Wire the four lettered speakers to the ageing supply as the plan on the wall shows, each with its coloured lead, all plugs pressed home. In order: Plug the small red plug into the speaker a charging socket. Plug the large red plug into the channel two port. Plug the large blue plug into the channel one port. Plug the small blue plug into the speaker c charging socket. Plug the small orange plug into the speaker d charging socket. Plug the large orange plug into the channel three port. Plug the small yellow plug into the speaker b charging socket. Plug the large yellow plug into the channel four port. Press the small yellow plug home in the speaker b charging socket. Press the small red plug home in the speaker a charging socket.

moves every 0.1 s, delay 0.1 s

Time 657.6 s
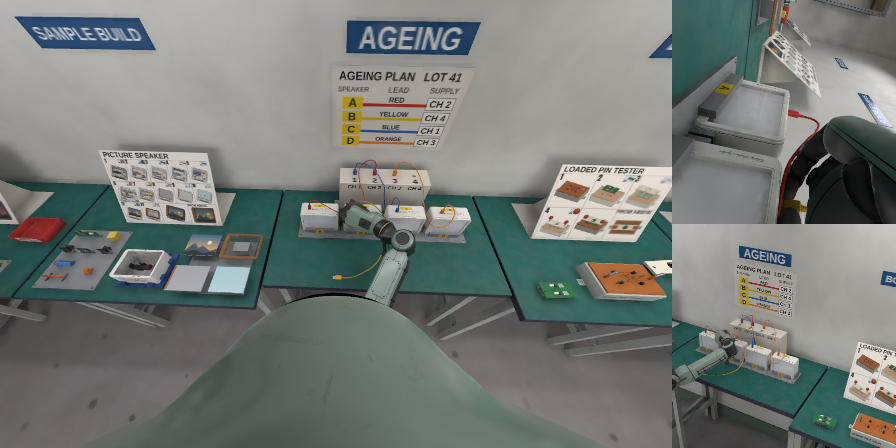C554 R515668391493536593402480501000t517544627i526568632m508554576r486551567e508663266

R500507502500502500500
R500506502500504500500
R500506502500505500500
R500506503500504500500
R501507503500500500500
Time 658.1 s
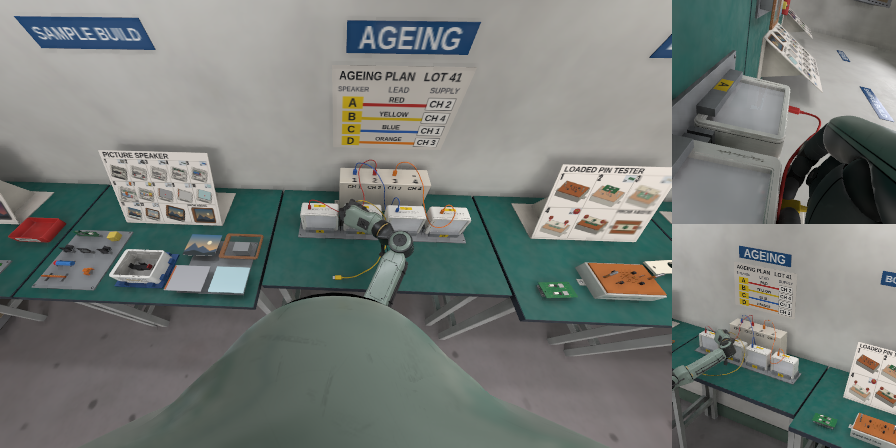C554 R515668391498536593402480506000t518544627i526568631m508554576r486551567e507664264

R501508503500496500500
R501508502500499500500
R501508502499502500500
R501508502499501499500
R502509502500498500500
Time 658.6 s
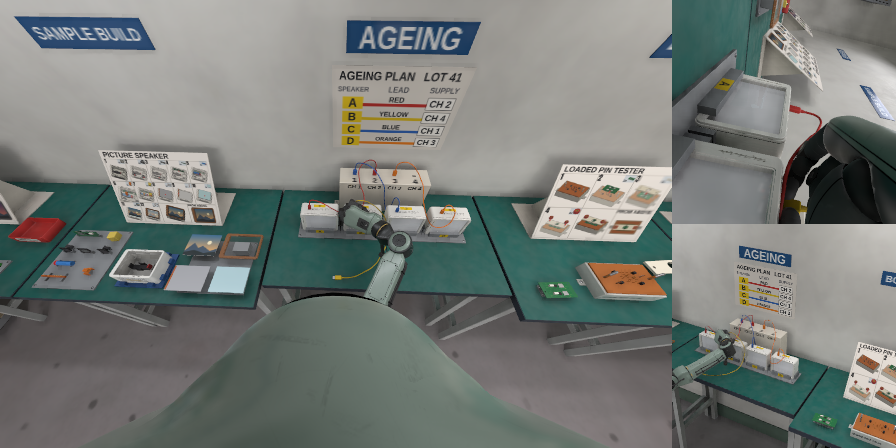C554 R516669391498536593402480506000t518544627i526568631m508554576r486551567e507664264

R502509502500499500500
hold
R501509502
hold
hold
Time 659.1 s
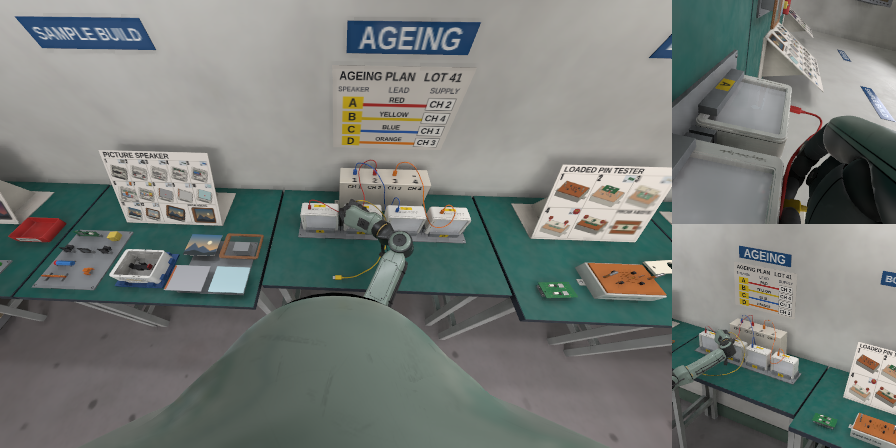C554 R516669391497536593402480505000t518544627i526568631m508554576r486551567e507664265

R501505501t506510496i501488494m500500501r500500501
R500501500t505501499i500498497m500499506r500498505
R500499500t504491501i499510499m500498509r500500508
R500499500t503488502i498514499m500500508r500498510
R500499500t504486503i498514500m500500507r500498508
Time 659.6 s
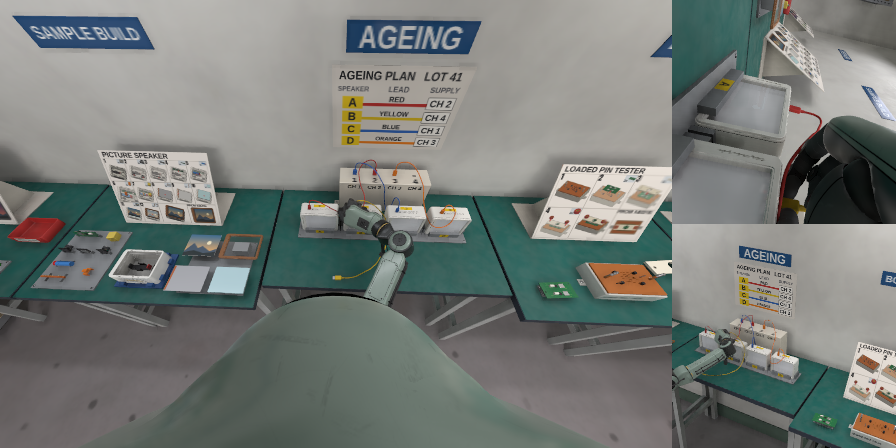C555 R515668390498536593402481505003t520541627i525573630m508552583r486550574e507664263

R500500500t504488502i498507501m500500505
R500500501t504490500i499501500
R501499500m500500502
R501497497t502496500
R500495492t501503500i500497499m500500499r500501499
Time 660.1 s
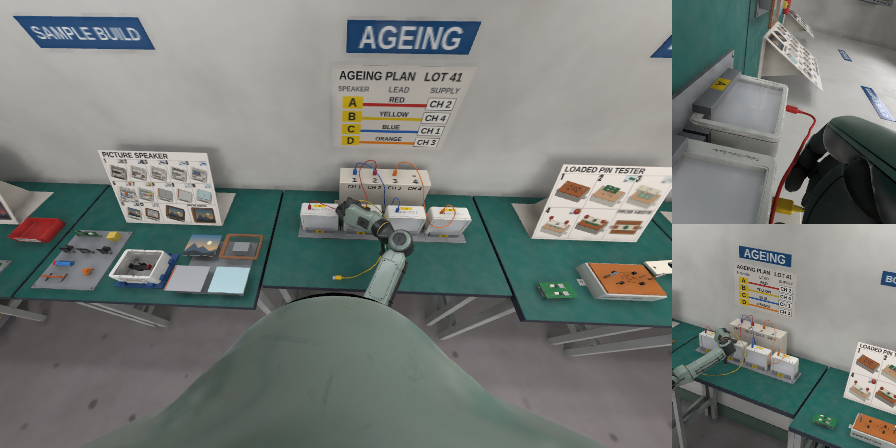C555 R515667390498536593402481505021t522527628i523582630m508552589r486548580e507664264

R499492487499501500500t501509499i501494498m500500496r500500497
R498491483496503500500t500513497i501491497r500500496
R497492477492504500500m500500496r500500496
R496492473487506499500t499496501i499505502m500500503r500500503
R496494472481509499500m500500503r500500504
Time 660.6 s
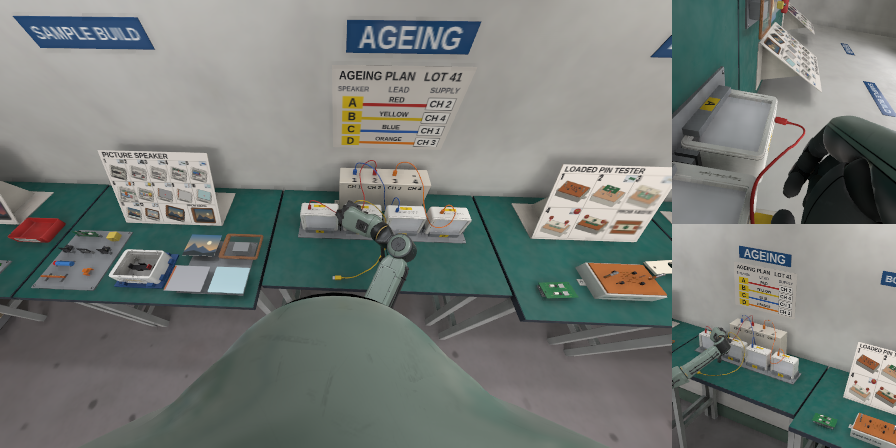C555 R514663380502545589402482512005t523539626i524574627m508552585r486548576e504665258

R495497472477511501500
R495500471474513503500t500497501m500500502
R495504469472515504500
R496509468472515507500
R497513467473515511500
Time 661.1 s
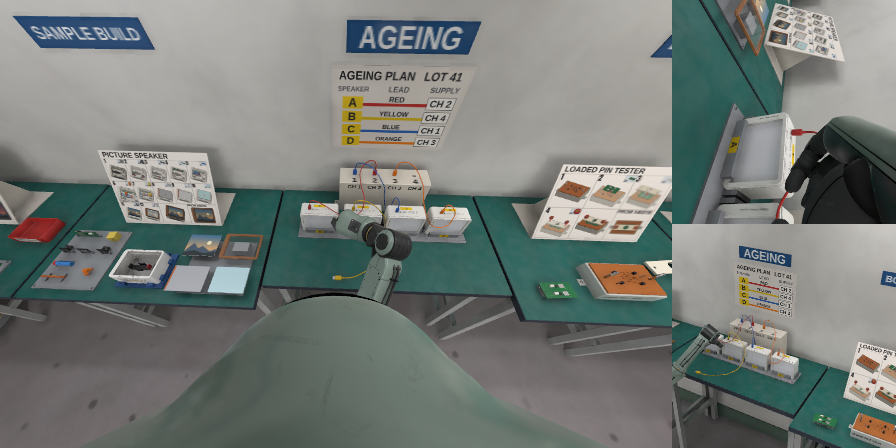C555 R513664364517577562408489538017t522531628i523582630m508552589r486548580e501665255

R497515467474515514500
R496516466474516516500
R495517465475516517500
R496518465477516518500
R496521471480517519500
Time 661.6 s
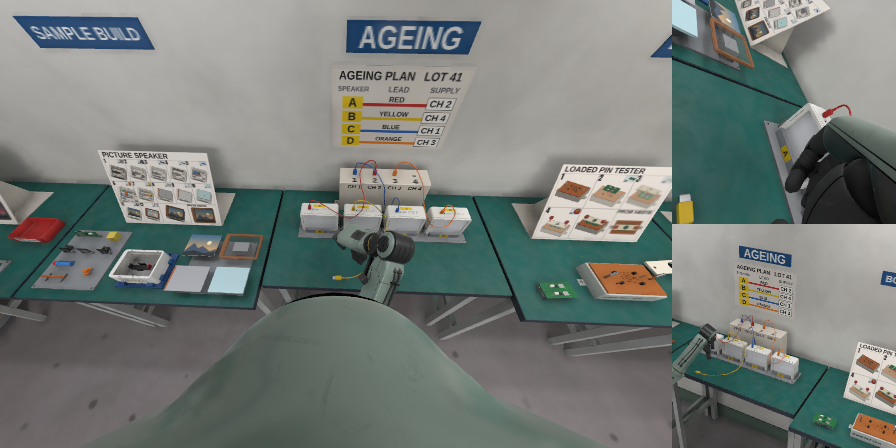C555 R509674340501599510430493571017t522531628i523582630m508552590r486548580e501666254

R495523478482519520500
R494525486485520519500
R495525493488520516500
R496524498491518513500
R498521501494515510500
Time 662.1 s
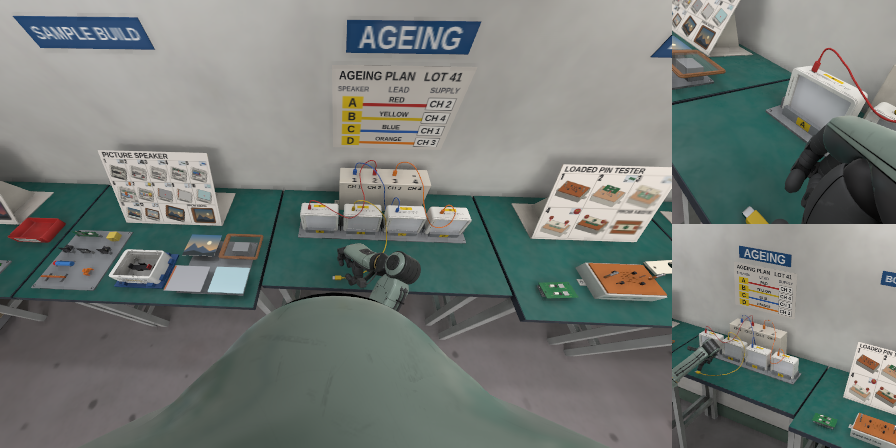C555 R505686330465593488462497592017t522531628i523582630m508552590r486548580e497666245

R499512501497509506500
R499504500
hold
hold
R497505499500501500500t500501500i500499500
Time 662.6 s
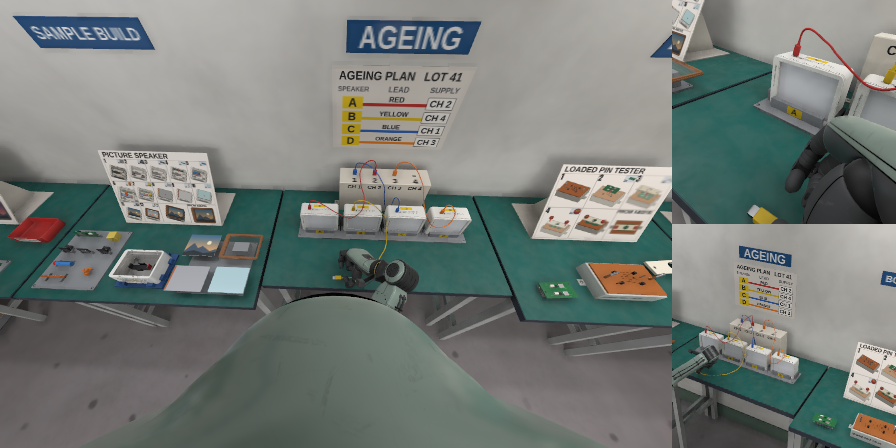C555 R504691331456589488473499596017t522531628i523582630m508552590r486548580e494666242

R493510498500503500500t500502500m500500499r500500499
R492514497t500504499i500496499m500500497r500500497
R494515497t500501500i500499500m500501500r501500500
R496514499500501500500t500502499i500498499m500500499r500500499
R498511500t500499501i500501501m500500502r500500502
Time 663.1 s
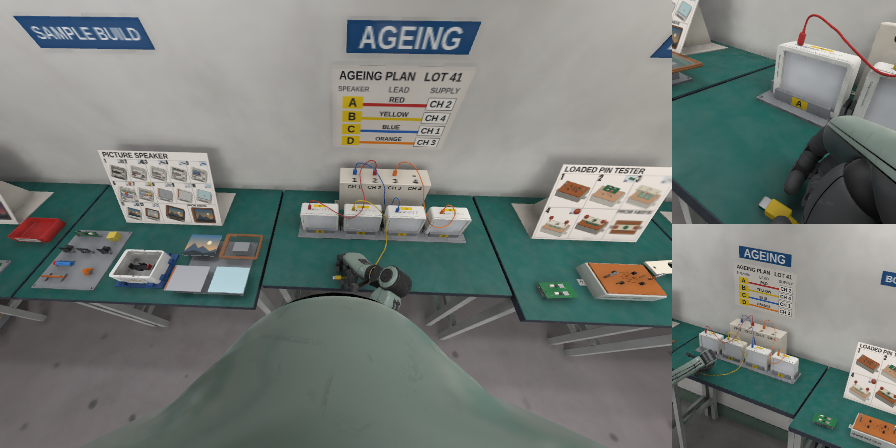C555 R501697330456589489475499597013t522533628i523579630m508553588r487548579e492666238

R500508500
R500505500
hold
hold
Rt499502501i500497500
Rt499504500i500495500
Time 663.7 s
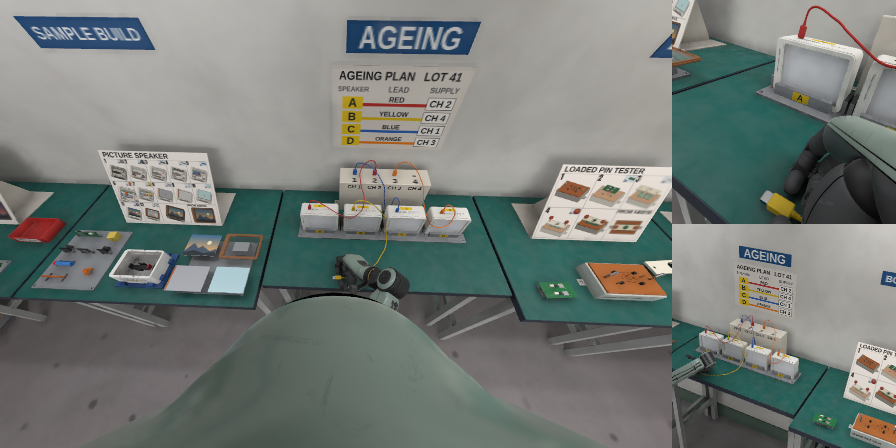C555 R500700330456589490476499597013t523533628i523579630m508552590r487548580e491665237

hold
Ri500495500
Rt499503501i501496501
Ri501496501
Rt499503501i501496501
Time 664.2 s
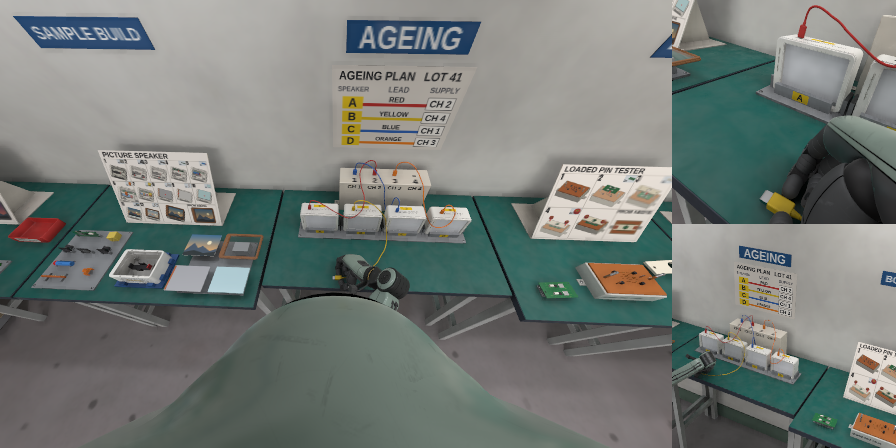C555 R500700330456589490476499597006t523537628i524572631m508552590r487548580e491665237

Ri500495500
Rt499500500i500498499
Rt499504498i500495497m500500497r500500497
Rt500508496i501492495m500499496r500500496
Rt500509496
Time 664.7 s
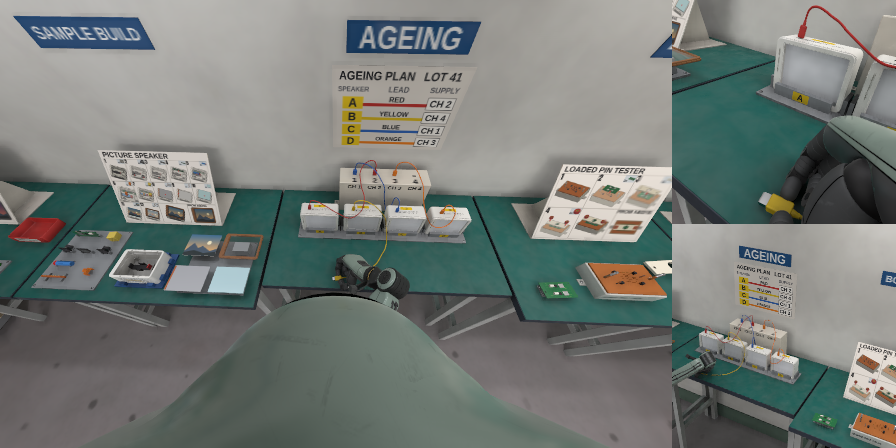C555 R500700330456589490476499597004t523538628i524569630m508552588r487548578e491665237

Rt500510497i502491496m500500496r500500496
Rm500500496
R500501500m500500496r500500497
R500500500m500500496r500501497
R500497500
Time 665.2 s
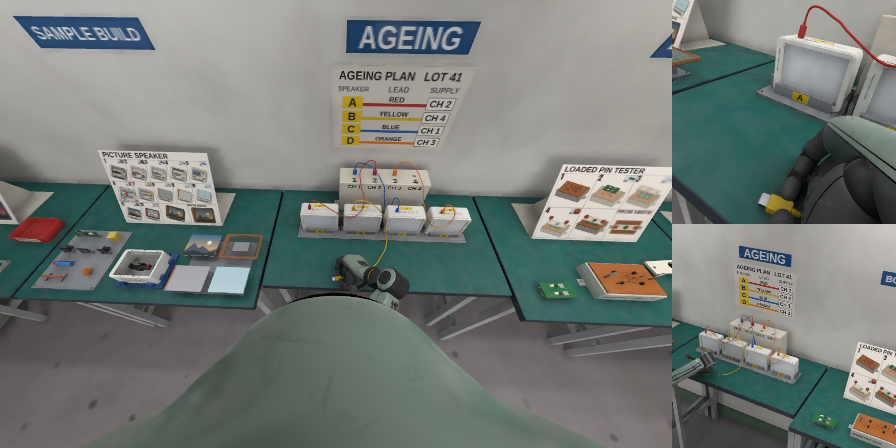C555 R500700330456589490476499597002t523539628i525569630m508552582r487548573e491665237

R500493500m500500496r500501497
R500490500t501506498i501493497r500501497
R500488499t501503499i500496498m500501497r500501497
R500489500r500501498
Rm500502499r500502499
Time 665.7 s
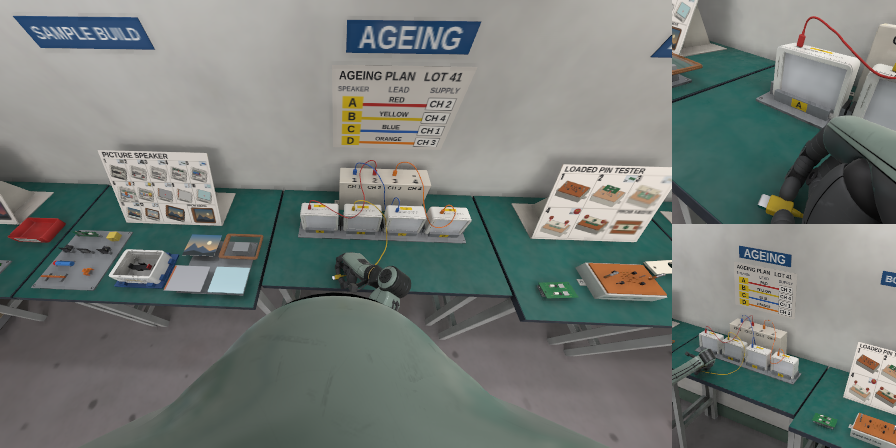C555 R500695330456589490476499597002t522539628i525569631m508552577r487550569e491665237

Rm500501499
hold
hold
R503490505501498497500
R507479511503495494500
R511472517504492492500
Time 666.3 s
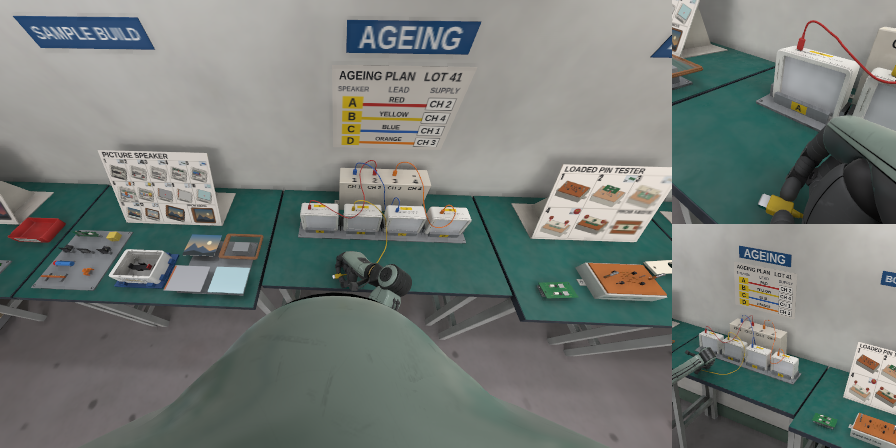C555 R501693331457590490475499597003t522539628i524569631m508554576r487552568e492666238

R513468521505489489500
R516464526507487486500
R519462530509486485500
R522461531510485484500
R524462530512484484500i501495497
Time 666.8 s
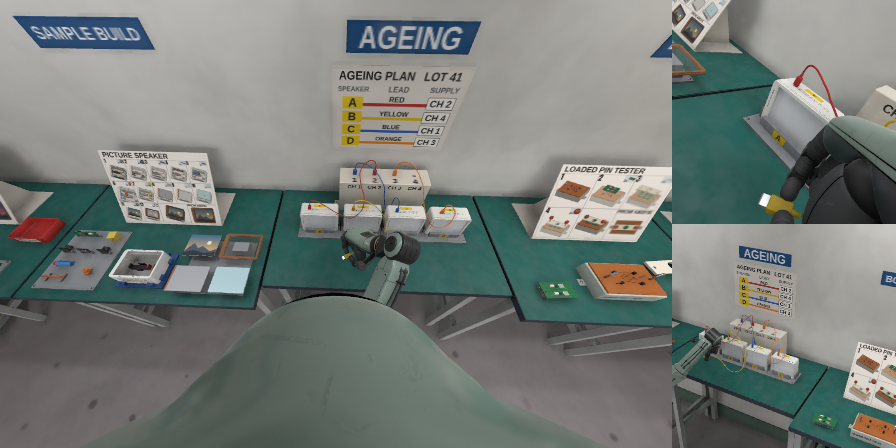C555 R509677342478597494457496590003t522539628i524569631m508554576r487552568e504665257

R525463530514484484500t501505498i501494497
R526464531515485484500t501507498i501493497
R527465531516485485500t501508497i501493496
R528466531517485485500t502509497i502492496
R530470532518485487500t502509496i502491495
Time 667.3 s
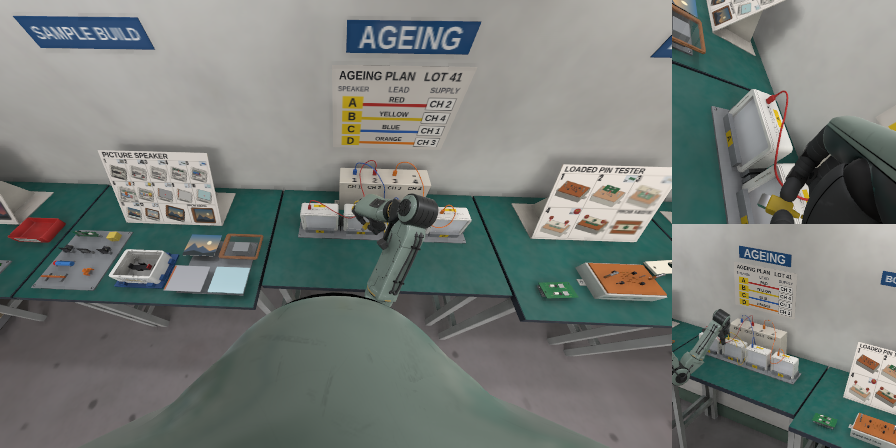C555 R526654362510597520428493569003t523539628i524569631m508554576r487552568e515659278

R532474533518486488500
R534479533518486490500t501511496i501489495
R535483534517486491500
R537487535517486492500
R539491536518487493500
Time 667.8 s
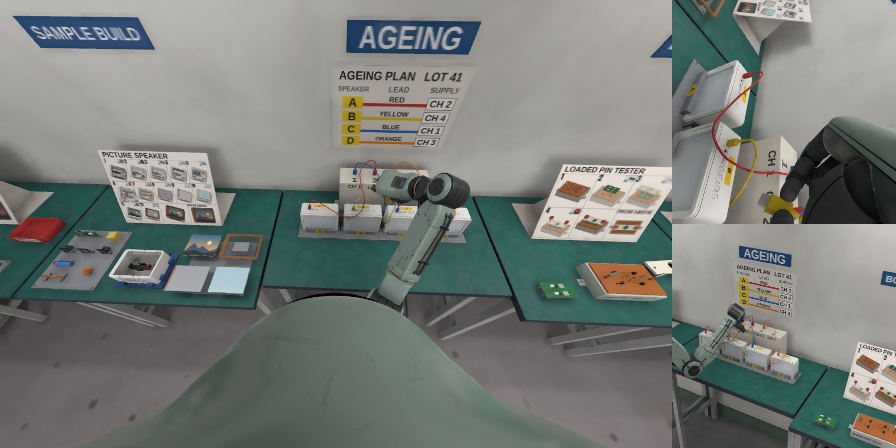C555 R545640382519581555410492543003t523539629i524569631m508554576r487552568e527651289

R538496535517488494500
R535500534515488495500
R532504533513490495500
R527507531511492496500
R524509530510493496500
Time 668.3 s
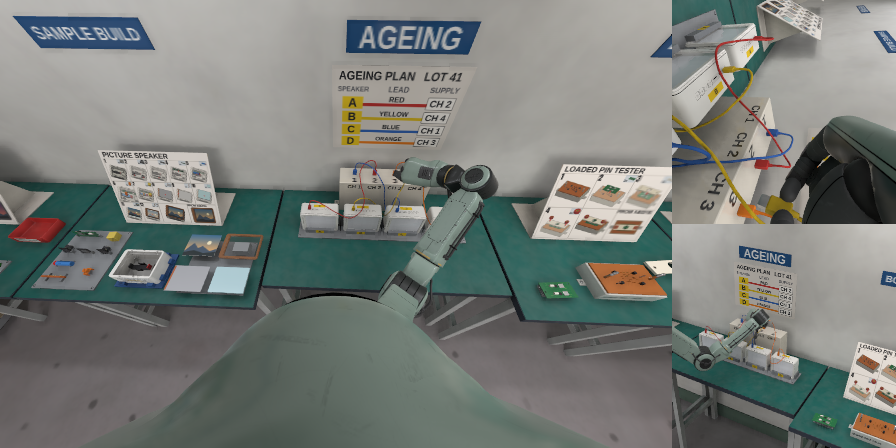C555 R565637403510560579402493518003t522539629i524569631m508554576r487552568e540641297

R521511528509494497500
R518513525507495497500
R515514521505496497500
R510515517503497498500
R505514512502499499500
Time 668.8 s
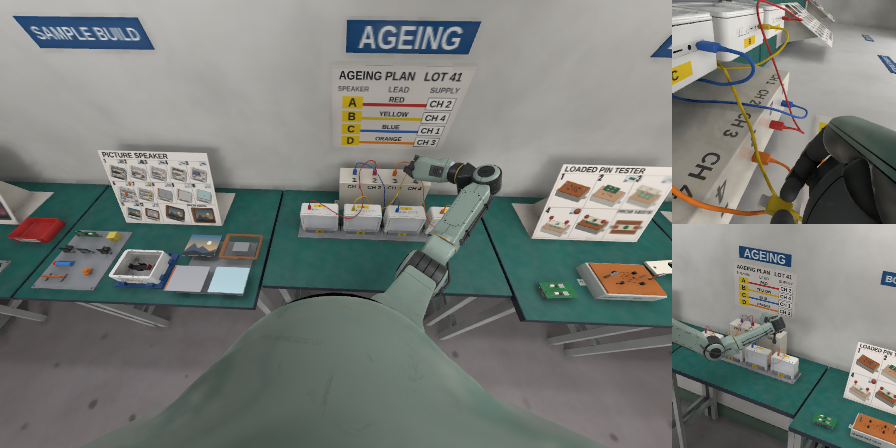C555 R576642418503546589400497505003t522539629i524569631m508554576r487552568e549628305

R501512506
R500508502t502510495
Rt502507497i501493496r500500499
Rt502505498i501495497
hold
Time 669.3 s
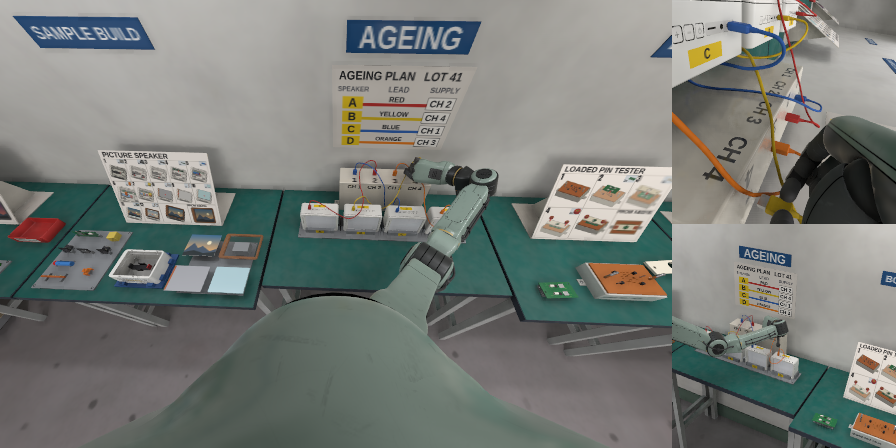C555 R578647422502545589400497504003t523539629i524569631m508554576r487552568e551625307

hold
hold
R499502501500499496500
R499503502499499493500
R498504502499500492500
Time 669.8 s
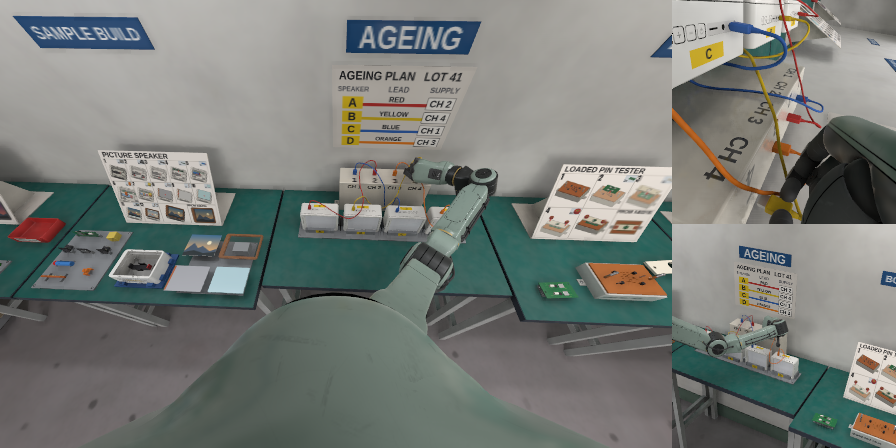C555 R578647422503545589400498504003t524539629i524569631m508554576r487552567e550625307

R498505501499500492500
Rt499505498i501494497
hold
hold
hold
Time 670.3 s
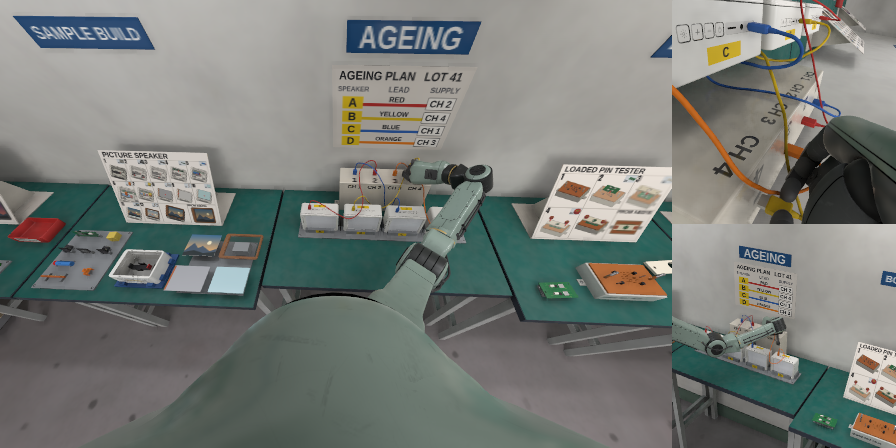C555 R577649422507545589401510503003t523539629i524569631m508554576r487552567e549626308

hold
R499500500
hold
R500501499
R500502499
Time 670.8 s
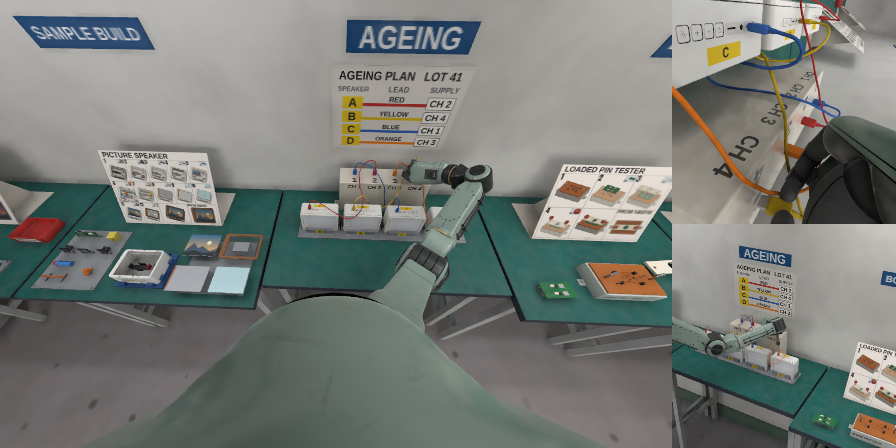C555 R577649422507546589401510503003t522539629i524569631m508554576r487552567e548626308

hold
R499502500
hold
R500501500
hold
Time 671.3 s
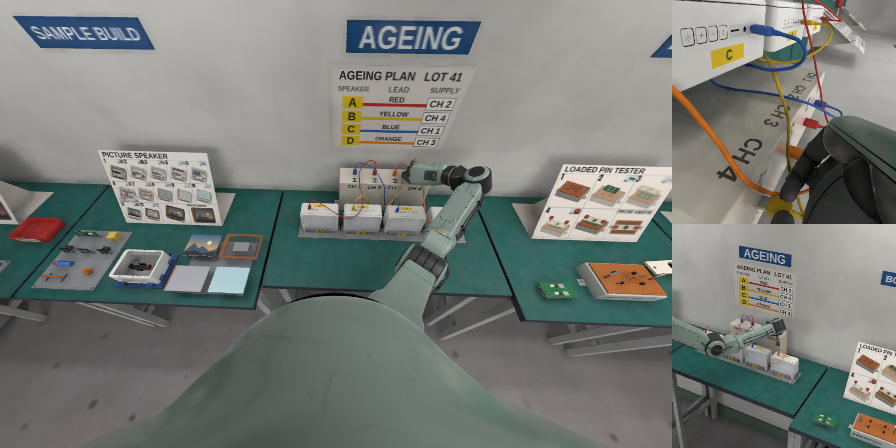C555 R577650422507546589401510503003t522539629i524569631m508554576r487552567e548627307

R500501499
hold
R500502500
R500500500
hold
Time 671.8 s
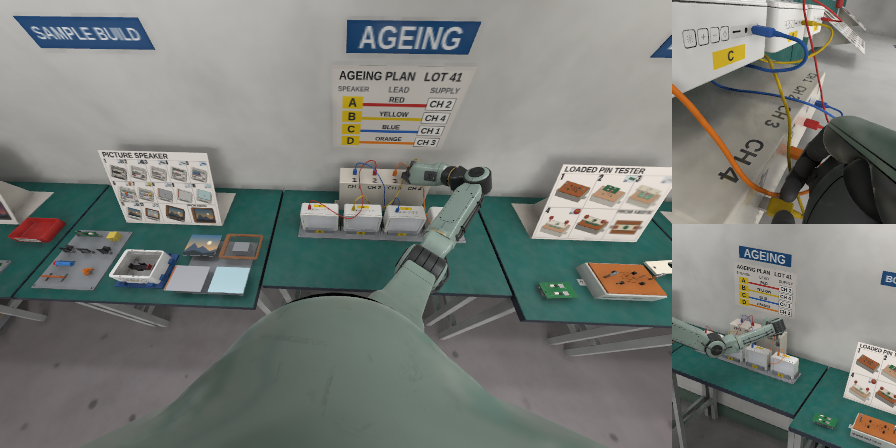C555 R577651422507545589401510503003t521539629i524569631m508554576r487552567e548627307

hold
hold
hold
hold
R501499501501500502500
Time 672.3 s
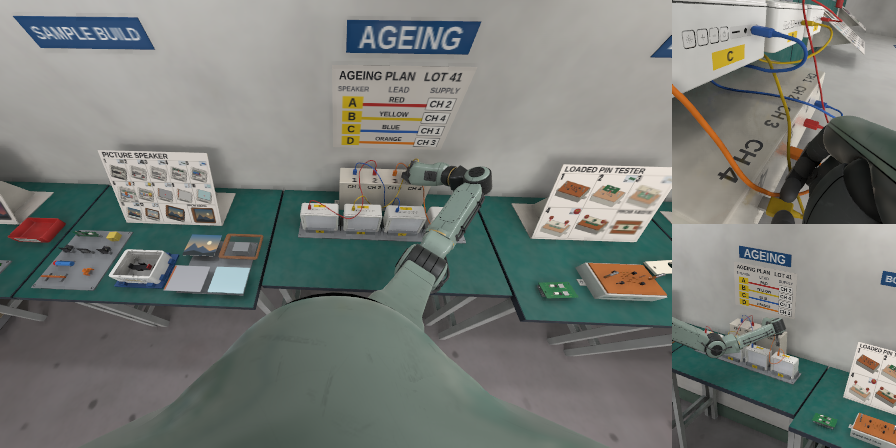C555 R577651422507546589401510503003t522539629i524569631m508554576r487552567e548627307

R501499502502500505500
R501499502503499506500
R500499501503499506500
R500498501502500504500
hold
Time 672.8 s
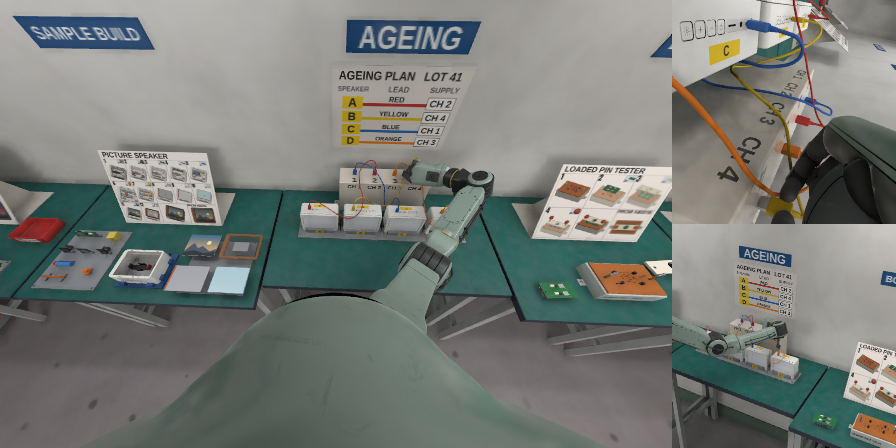C555 R577650423502542591400501502003t522539629i524569631m508554576r487552567e550625307

R499500500
hold
hold
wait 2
R500500499
hold
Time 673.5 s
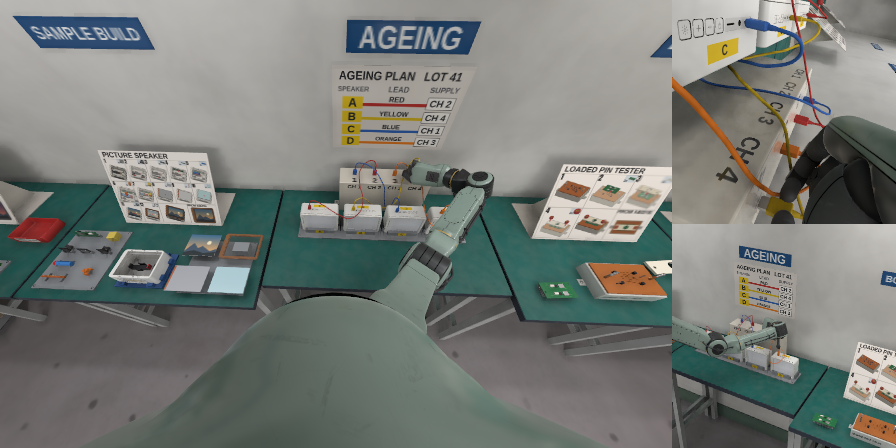C555 R577650423502542591400500503003t522539629i524569631m508554576r487552567e550625307

R499501499
R499501499
R500502499
hold
R500503500
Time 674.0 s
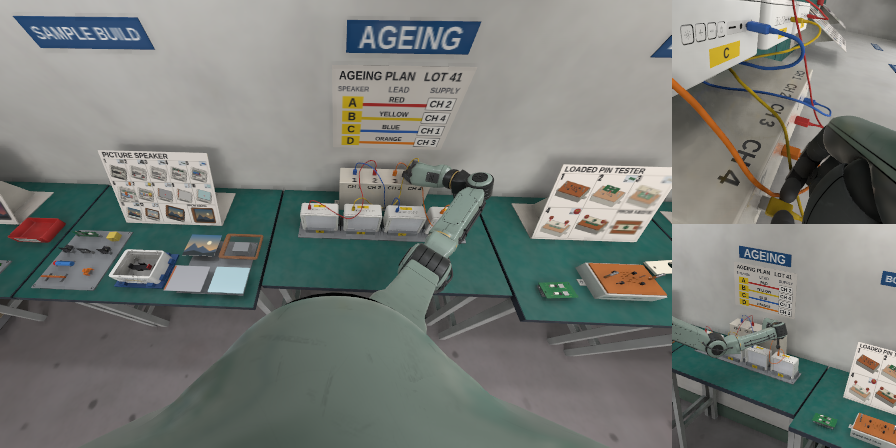C555 R577650422502542591400500503003t522539629i524569631m508554576r487552567e550626307

R500503500
Rt501507498i501493497
Rt501508497i501492496r500500501
Rt502509496i502491495
Rt502510496i502490495
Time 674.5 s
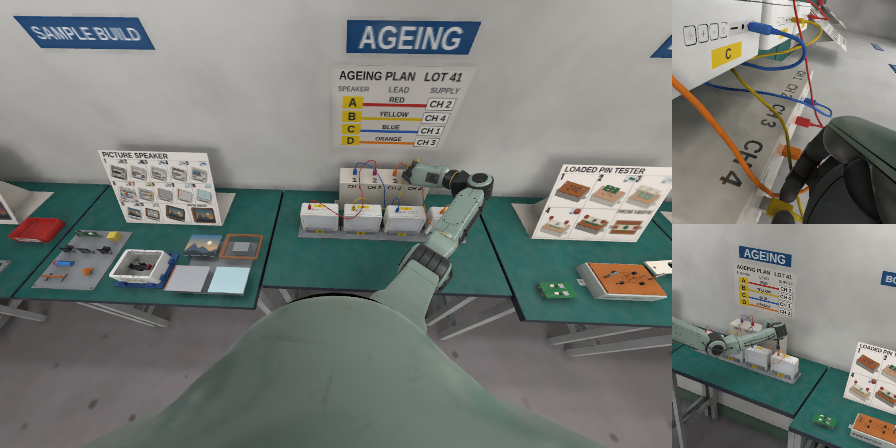C555 R577651422502542591400500503003t521540629i524569631m508554576r487552567e550626307

Rt502511495i502489494
Rt502512495i502488494
hold
R500502500499498500500
R501502500499496500500
R501503501500496500500
R500503500500497500500
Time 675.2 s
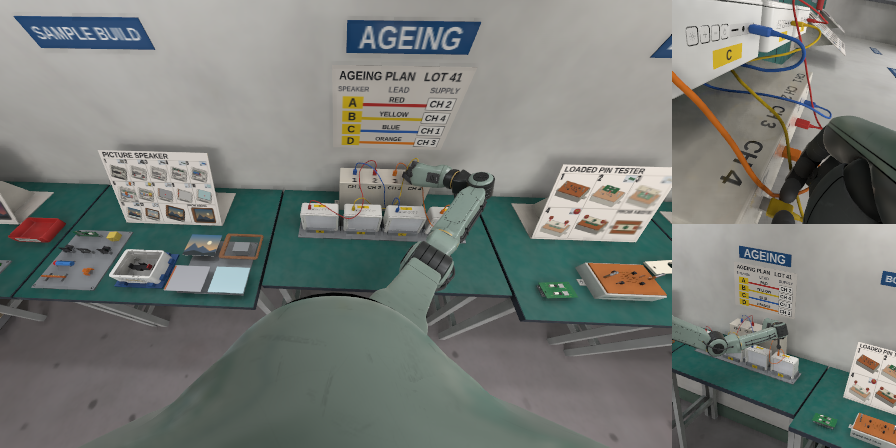C555 R577651422500542591400500500002t521540629i524569632m508554576r487552568e551624308

R500503500500501500500
R500503501500506500500
R499503500500508500500
R499503500500507500500
R500503500500501500500
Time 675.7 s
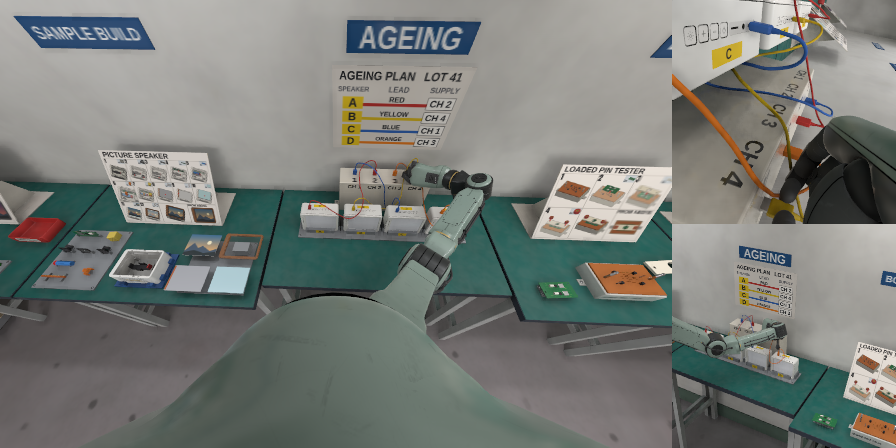C555 R577651422504542591400500505002t521540629i524569632m508554576r487552568e549627306

R501503500500495500500
hold
hold
hold
R500503500499498500500t503513494i503486492
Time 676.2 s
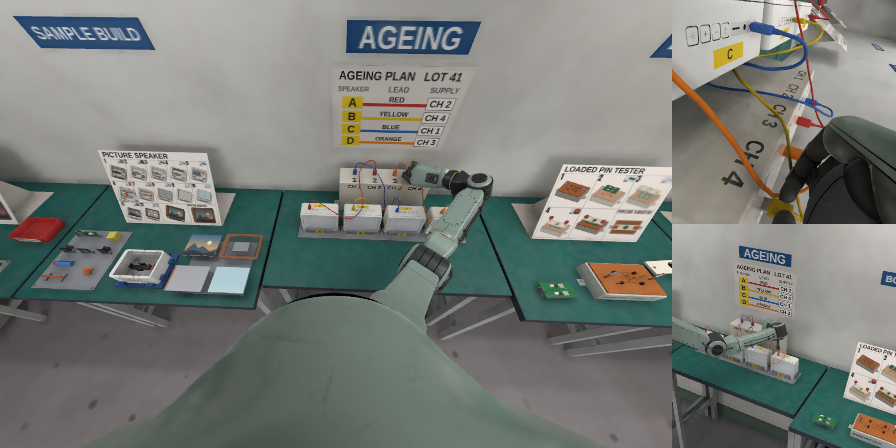C555 R577651422503542591400501503002t521540629i524569632m508554576r487552568e550626307

R501503499500496500500t503514493i503485491
R502503499500496500500
R501504498499497500500
R501504499499501500500
R500505500500505500500
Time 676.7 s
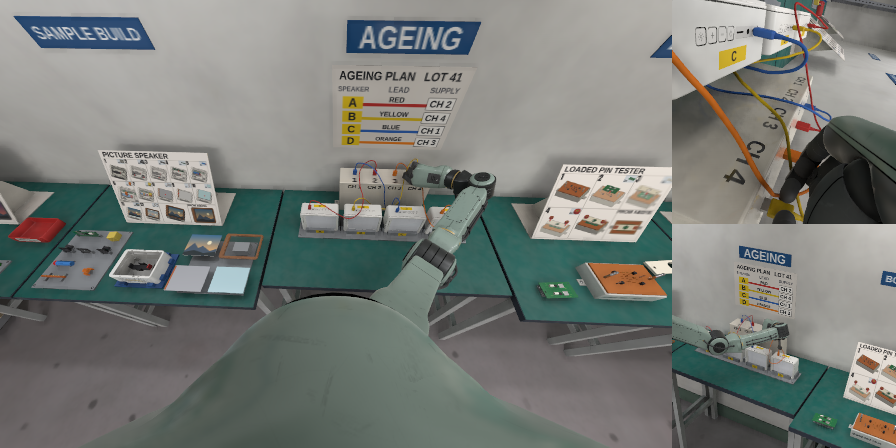C555 R577651422498542591400501497002t520540629i524569632m508554576r487552568e552622309

R500505500500508500500
R500505500499507500500
R500505500500501500500
R501504500500496500500
R502504500500495501500
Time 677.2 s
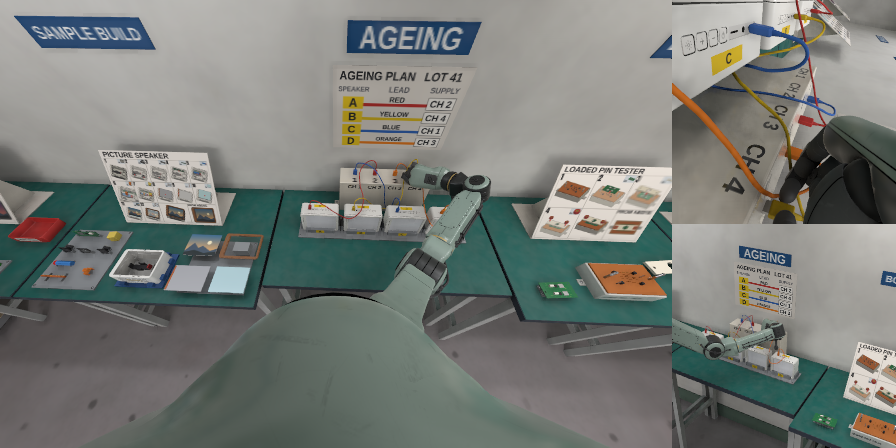C555 R577652422506542590400501507002t520540629i524569632m508554576r487552568e549628306

hold
R501503500500499500500
hold
hold
R500503500t503512494i502487492m500500501r500499501
R500502500499501500500t502506497i501495495m500499506r500498505
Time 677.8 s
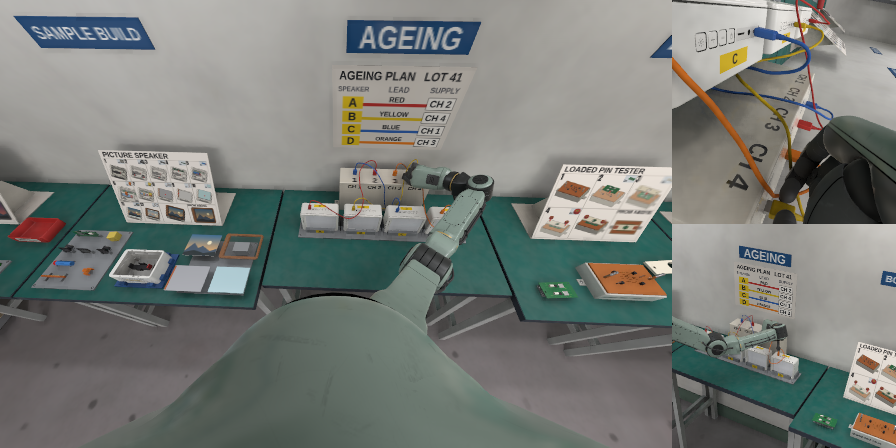C555 R577652421501542591400500501001t520541629i524569632m508554576r487552568e551625307

R500501501t502499499i500504498m500498509r500499507
Rt502496500i499507499m500500508r500498509
Ri499507500m500500503r500498508
R499499500m500500503
R499498501500501502500m500500503
